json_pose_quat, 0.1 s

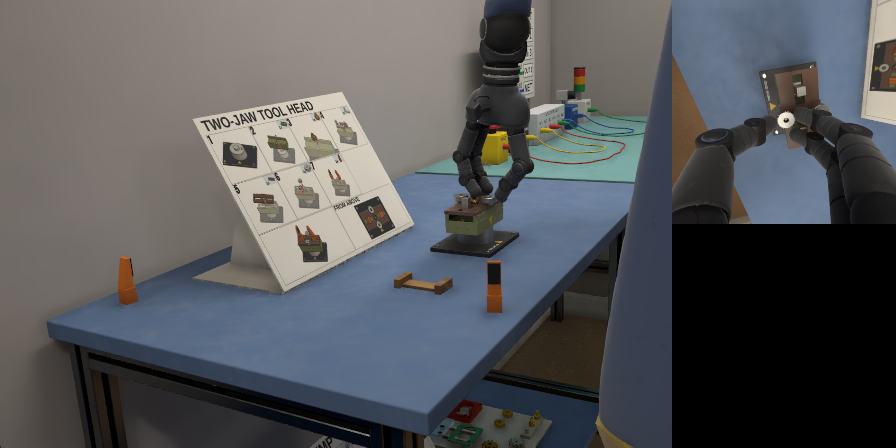R 752 -288 964, 12 2 -99, 97 20 12, 19, tips 0 -21 176, 15 22 178, -15 18 177. Camera -172 577 1233, 83 -50 -25, -53 -85 -7
{"arm": {"position": [0.752, -0.288, 0.964], "rotation": [0.039, 0.629, 0.775, 0.045], "gripper": 0.019, "thumb": [0.000, -0.021, 0.176], "index": [0.015, 0.022, 0.178], "middle": [-0.015, 0.018, 0.177]}}

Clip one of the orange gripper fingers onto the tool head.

{"arm": {"position": [0.752, -0.287, 0.973], "rotation": [0.039, 0.629, 0.775, 0.044], "gripper": 0.020, "thumb": [0.000, -0.022, 0.176], "index": [0.015, 0.021, 0.178], "middle": [-0.015, 0.021, 0.178]}}
